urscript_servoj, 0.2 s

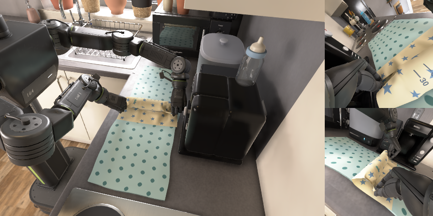R joints 91 23 -105 126 38 -71 118, 428 58 27, 0 35 -94, 100 8 3, 0, tips 9 36 105, 14 42 105, 5 38 53, -9 36 47, -19 35 42. L joints 85 15 -88 39 119 -69 -66, 654 75 28, 0 0 -100, -13 99 0, 0, tips 12 -33 106, 14 -43 105, 5 -38 52, -9 -36 47, -18 -35 43. Torso joints 704. Camera 709 -511 615, -13 71 -69, 98 21 3
servoj([1.5903, 0.4073, -1.8293, 2.1911, 0.6584, -1.2327, 2.0515]) # right
rq_move(255) # right
set_thumb([0.009, 0.036, 0.105]) # right
set_index([0.014, 0.042, 0.105]) # right
set_middle([0.005, 0.038, 0.053]) # right
set_ring([-0.009, 0.036, 0.047]) # right
set_little([-0.019, 0.035, 0.042]) # right
servoj([1.4781, 0.2657, -1.5315, 0.6821, 2.0836, -1.1992, -1.1575]) # left
rq_move(255) # left
set_thumb([0.012, -0.033, 0.106]) # left
set_index([0.014, -0.043, 0.105]) # left
set_middle([0.005, -0.038, 0.052]) # left
set_ring([-0.009, -0.036, 0.047]) # left
set_little([-0.018, -0.035, 0.043]) # left
set_torso([0.704])

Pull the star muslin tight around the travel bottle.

servoj([1.5797, 0.4087, -1.8401, 2.1930, 0.6411, -1.2319, 2.0578]) # right
set_thumb([0.015, 0.057, 0.096]) # right
set_index([0.018, 0.022, 0.095]) # right
set_little([-0.018, 0.034, 0.043]) # right
servoj([1.4726, 0.2388, -1.5292, 0.6516, 2.0809, -1.1967, -1.1635]) # left
set_thumb([0.015, -0.056, 0.096]) # left
set_index([0.018, -0.025, 0.097]) # left
set_ring([-0.009, -0.035, 0.047]) # left
set_little([-0.018, -0.034, 0.044]) # left
